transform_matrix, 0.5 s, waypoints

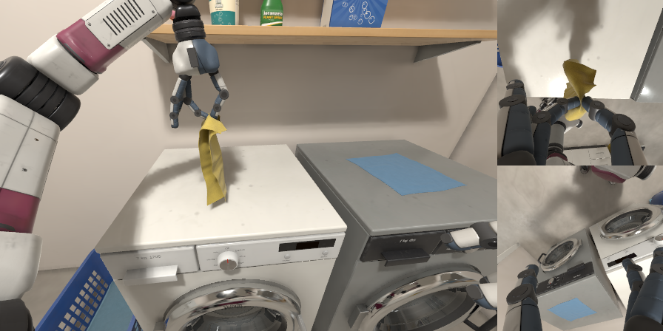R 519 -120 1051, 16 6 -99, -35 94 0, 126, tips 0 -76 145, 23 103 129, 0 74 147, -23 103 129. L 582 414 1104, 10 -9 -99, 72 -68 13, 0, tips 0 11 144, 23 -89 140, 0 -7 144, -23 -78 145. Camera 290 57 1210, 68 55 -48, 63 -78 0
right matrix: -0.924 -0.346 0.161 0.519 -0.341 0.938 0.062 -0.120 -0.173 0.003 -0.985 1.051; gripper: 0.126; thumb: 0.000 -0.076 0.145; index: 0.023 0.103 0.129; middle: 0.000 0.074 0.147; ring: -0.023 0.103 0.129
left matrix: 0.685 0.722 0.097 0.582 0.728 -0.679 -0.093 0.414 -0.001 0.134 -0.991 1.104; gripper: 0.000; thumb: 0.000 0.011 0.144; index: 0.023 -0.089 0.140; middle: 0.000 -0.007 0.144; ring: -0.023 -0.078 0.145

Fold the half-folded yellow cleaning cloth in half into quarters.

left matrix: 0.685 0.711 0.159 0.565 0.729 -0.668 -0.152 0.436 -0.001 0.220 -0.975 1.107; thumb: 0.000 0.005 0.141; middle: 0.000 0.001 0.141
